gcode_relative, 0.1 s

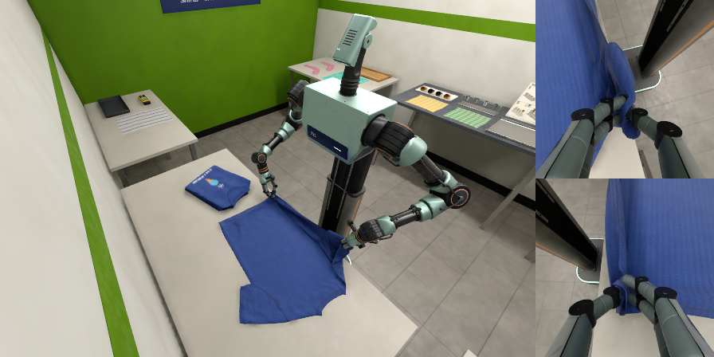R 213 -248 862, -5 50 -87, 100 10 0, 0, tips 0 -4 145, 12 5 148, -12 4 146. L 157 251 911, -11 -36 -93, -95 30 -1, 0, tips 0 7 146, 12 -6 148, -12 -6 147. Base. Camera 828 562 1895, -43 -61 -67, -81 59 0

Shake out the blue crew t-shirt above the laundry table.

T1 G91 G1 X-0.9 Y0.6 Z0.4 A0.0 B0.0 C0.0 S0.5
T2 G91 G1 X-7.6 Y-0.5 Z-4.2 A0.0 B-0.1 C-1.5 S0.0
